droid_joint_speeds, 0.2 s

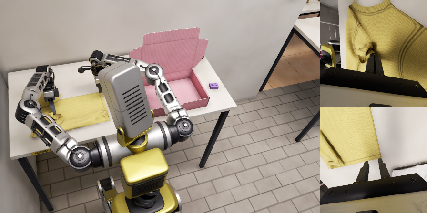R joints 106 -1 -101 56 -71 90 -31, 513 33 61, 0 0 -100, 100 -6 0, 27. L joints 107 34 -121 62 -57 109 -71, 458 290 23, -53 3 -85, 85 -5 -53, 1. Torso joints 231. Base. Camera -536 227 1196, 56 -31 -77, -38 -92 9

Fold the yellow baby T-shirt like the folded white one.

[0.00, 0.00, 0.00, 0.00, 0.00, 0.00, 0.00, 0.75, -0.01, -0.04, 0.01, -0.05, 0.00, 0.01, -0.01, 0.87, 0.000, 0.000, 0.000, 0.00]
